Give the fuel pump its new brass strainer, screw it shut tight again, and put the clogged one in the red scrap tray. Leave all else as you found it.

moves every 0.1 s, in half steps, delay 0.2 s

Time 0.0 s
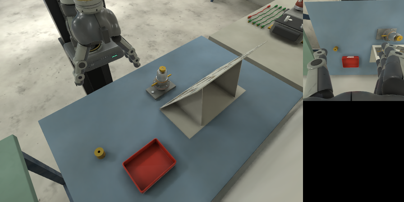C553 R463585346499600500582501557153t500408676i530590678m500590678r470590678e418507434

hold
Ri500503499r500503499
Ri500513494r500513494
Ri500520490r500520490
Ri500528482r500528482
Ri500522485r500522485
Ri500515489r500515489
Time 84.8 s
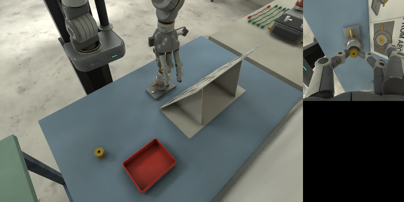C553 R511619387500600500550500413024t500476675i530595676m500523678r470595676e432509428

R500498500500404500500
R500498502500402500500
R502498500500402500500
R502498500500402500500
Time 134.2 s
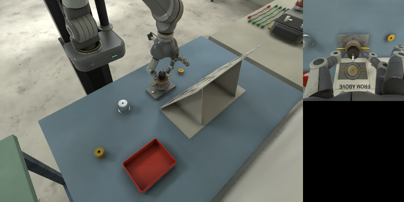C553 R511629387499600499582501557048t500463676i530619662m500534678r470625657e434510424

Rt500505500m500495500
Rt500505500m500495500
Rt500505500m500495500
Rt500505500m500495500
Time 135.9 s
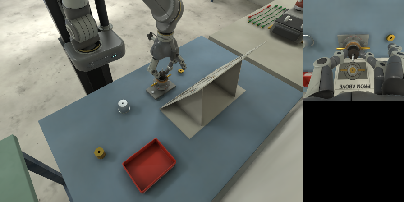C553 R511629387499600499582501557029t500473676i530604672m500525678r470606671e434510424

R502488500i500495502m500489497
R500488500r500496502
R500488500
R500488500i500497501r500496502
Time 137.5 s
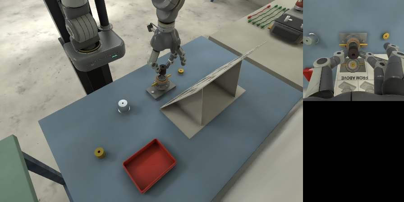C553 R511619387500600499582501557029t500473676i530595676m500525678r470595676e431509427

R500490500
R500490500
R500490500
R498488500
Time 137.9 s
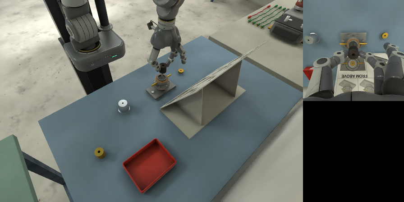C553 R511617387500600499582501557029t500473676i530595676m500525678r470595676e430509428

R498488500
R500488500
R500490500
R500490500
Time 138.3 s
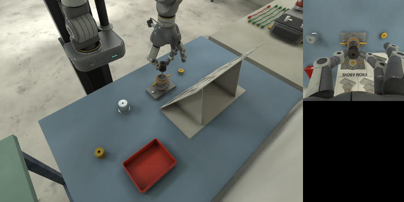C553 R511614387500600499582501557029t500473676i530595676m500525678r470595676e430508429

R500488500
R500488500
R502490500
R502492500
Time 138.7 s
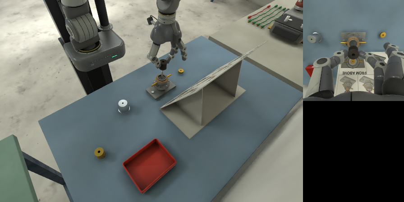C553 R511612387500600499582501557029t500473676i530595676m500525678r470595676e429508430

R500494500
hold
hold
hold
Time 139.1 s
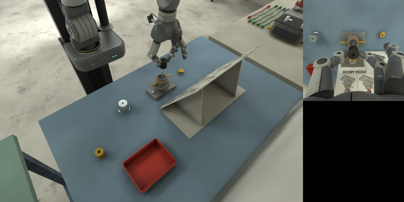C553 R511610387499600499582501557029t500473676i530595676m500525678r470595676e429508430

R494496494
R486492489
R477490481
R471492471
R464496459
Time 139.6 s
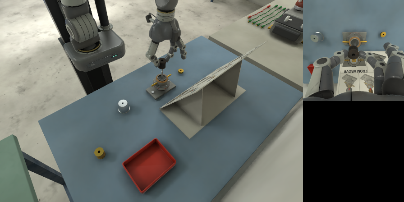C553 R509609385500600499582501557029t500473676i530595676m500525678r470595676e428508430

R458500450
R456504444
R454504440
R453502438
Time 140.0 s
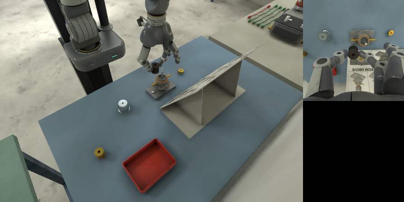C553 R500608375500600500582500557029t500473676i530595676m500525678r470595676e425508431

R454502440
R454504440
R453504438
R455504436
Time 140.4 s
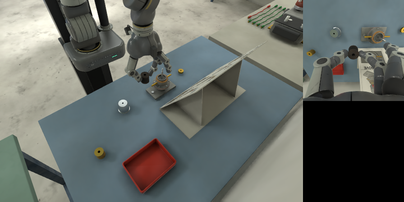C553 R490609362500600500582500557029t500473676i530595676m500525678r470595676e425508429

R457504434
R463506431
R471508427
R483510425
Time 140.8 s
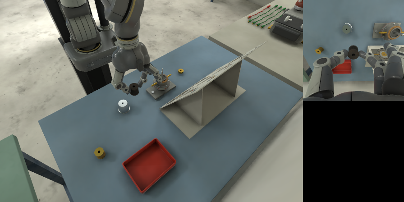C553 R480610348500600500582500557029t500473676i530595676m500525678r470595676e425509424

R495512424
R507514426
R519514429
R531516433
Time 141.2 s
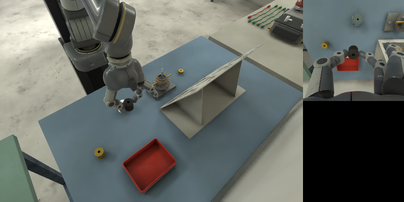C553 R477613331499600500582500557029t500473676i530595676m500525678r470595676e429512413

R539518436
R543518436
R543518436
R541520436
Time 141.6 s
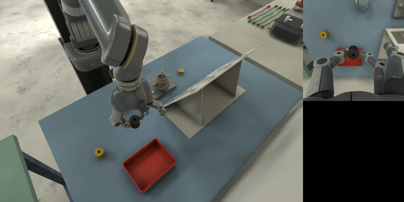C553 R483616318499600500582501557029t500473676i530595676m500525678r470595676e436518399

R540522438
R536532445
R530544453
R523556465
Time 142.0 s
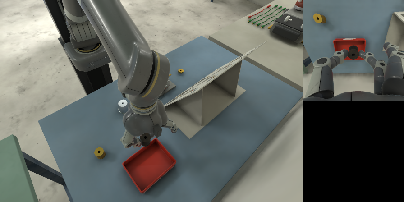C553 R493621302499600500582501557029t500473676i530595676m500525678r470595676e444529386

R513562477
R508560490
R502554498
R500546502
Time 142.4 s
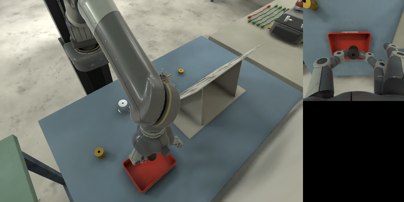C553 R498632295499600500582501557029t500473676i530595676m500525678r470595676e449538377

R500538500
R500528500
R500520502
hold
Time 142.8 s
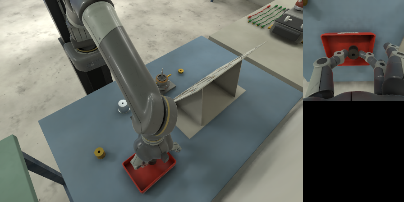C553 R498642295499600500582501557029t500473676i530595676m500525678r470595676e450541374

hold
hold
R500500500
hold
R500502500
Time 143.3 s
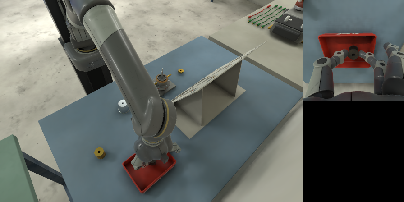C553 R498645295499600499582501557029t500473676i530595676m500525678r470595676e450542374

R500502500
R500504500
hold
R500502498
R500502498
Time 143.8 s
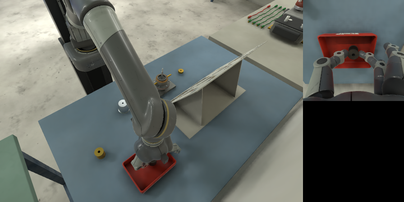C553 R498646295499600499582501557029t500473676i530595676m500525678r470595676e450542374

R500504500
hold
R500502500
hold
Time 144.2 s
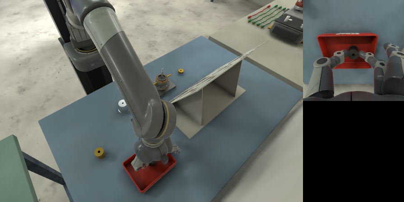C553 R498646295499600499582501557029t500473676i530595676m500525678r470595676e450542374

R500504498
hold
R500500500
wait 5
Rt500506498m500490497
Rt500502499m500496499
Rt500499500m500501500
Rt500498500m500502500
Rt500497500m500503500
Rt500496500m500504500
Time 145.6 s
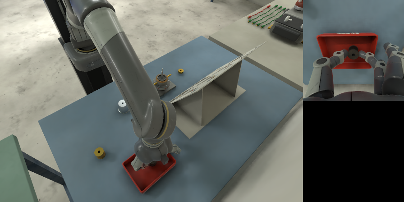C553 R498647295500600499582501557032t500471676i530595676m500526678r470595676e450543373

Rt500494500i500512494m500506500r500512494
Rt500496500i500517491r500519490
Ri500517490m500503500r500519489
Ri500516489r500514490
Ri500514490
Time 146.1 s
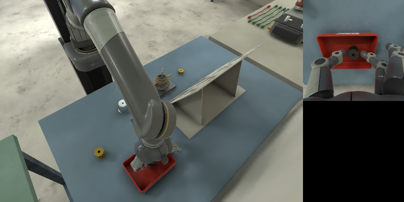C553 R498647295499600499582501557040t500467676i530600674m500531678r470600674e450543373

Rr500508494
Ri500506495r500507494
Rr500506495
Rr500505496
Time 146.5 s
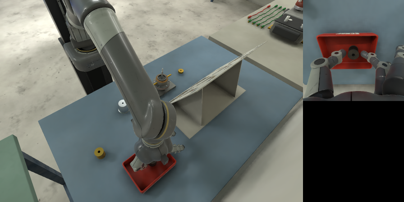C553 R498647295499600499582501557044t500466676i530622659m500532678r470614666e450543373

Rt500497500i500501499m500503500
R500490500
R500478500t500497500r500505496
R500464500r500505495
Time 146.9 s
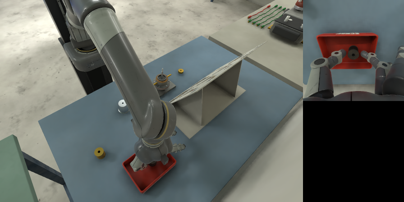C553 R498647295499600499582501557044t500465676i530624657m500533678r470618663e450543373

R500454500r500504496
R488446502r500504496
R470442505
R448456506
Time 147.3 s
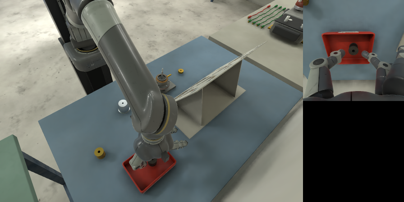C553 R498639295500600499582501557049t500463676i530624657m500535678r470621660e449540375

R432480509
R424496509
R424498513
R425498515
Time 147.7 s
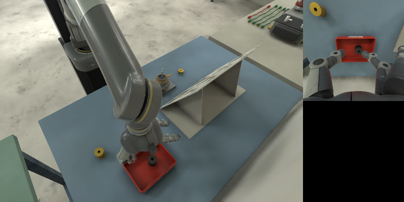C553 R488631296500600499582501557050t500463676i530624657m500535678r470621660e443533380

R424498513
R424500511
R424500513
R426504513
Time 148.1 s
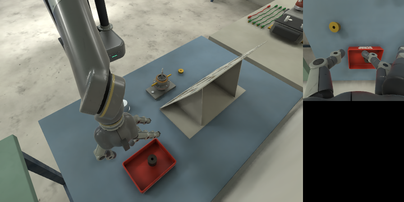C553 R471630299500600499582501557050t500463676i530624657m500535678r470621660e434527384

R430508509
R444520506
R460532506
R478536503
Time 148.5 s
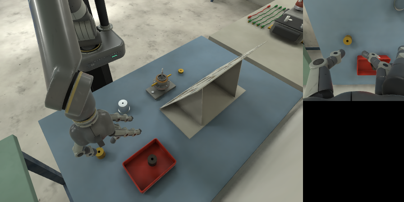C553 R455631302500600499582501557050t500463676i530624657m500535678r470621660e428523388

R490536500
R496528500
R498520502
R500510502
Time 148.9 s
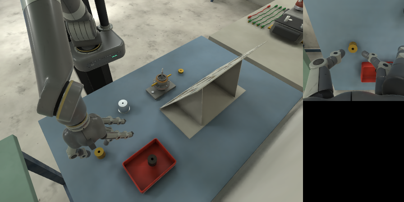C553 R449639302500600499582501557050t500463676i530624657m500535678r470621660e426524387

hold
hold
R500500500
Rt500502500m500498500r500504497
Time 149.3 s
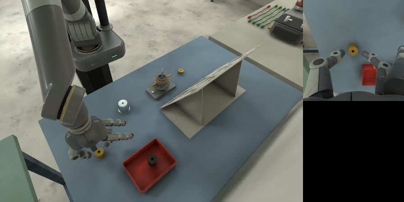C553 R449641303499600499582501557050t500463676i530624657m500535678r470621660e426524386

R500504498m500497500
R500506498t500501500m500498500
R500512498t500502500m500497500
R502516500t500505499i500497503m500493498r500497502
R502518500t500501500i500501500m500499500r500500499
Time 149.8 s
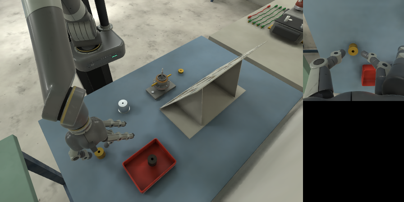C553 R449642302499600499582501557046t500464676i530624657m500533678r470624657e426525385

R502518498t500503499i500499501m500495499r500499501
R500516498t500500501i500501499m500503501r500503498
R498512500m500502501
R498508502i500503497
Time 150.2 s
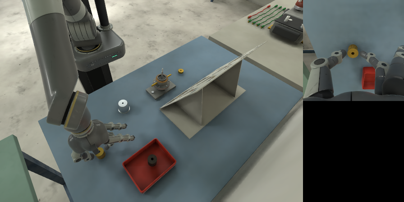C553 R449647302499600500582501557039t500466675i530623659m500529677r470624658e427526383

R500502500
hold
hold
Rt500503500i500502498m500497500
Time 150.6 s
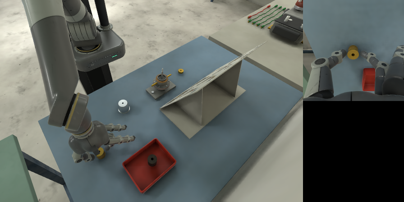C553 R449648302499600499582501557042t500466676i530622659m500531678r470625657e427526383

Rt500506500m500495500
Rm500495500
Rt500506500i500503497m500495500
Rt500506500m500495500
Rt500506500m500495500
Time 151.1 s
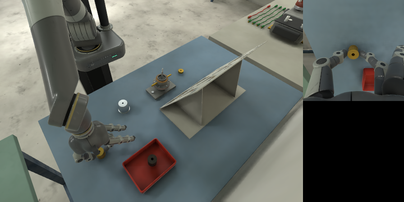C553 R449648302499600499582501557033t500471676i530621660m500527678r470625657e427526383

Rt500502499m500496499
Rt500504498i500501499m500492497r500497502
Rt500507497i500497502m500487495r500493506
Ri500493505r500492507
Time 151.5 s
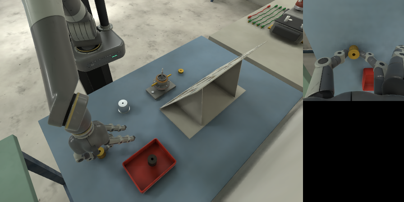C553 R449648302499600499582501557029t500473677i530621661m500526679r470625657e427526383

Rt500509497i500493506m500488496r500492506
Ri500496503r500492506
Ri500498501r500492506
Ri500498501r500492505
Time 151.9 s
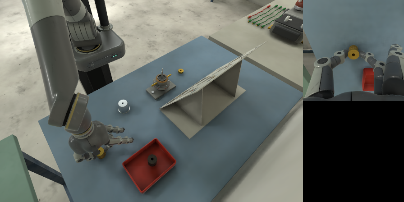C553 R449648302499600499582501557028t500474676i530611668m500524678r470617663e427526383

R500492500i500497502r500492505
R500482500i500495503r500494504
R500470500i500495503r500493504
R498460498
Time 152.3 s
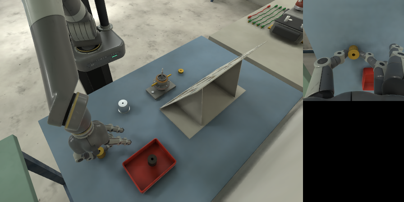C553 R449647302499600499582501557027t500474676i530608670m500524678r470607670e427526383

R500450502i500497501r500497502
R504442508i500497501r500497501
R511436518i500497501
R515434529i500495502r500499500
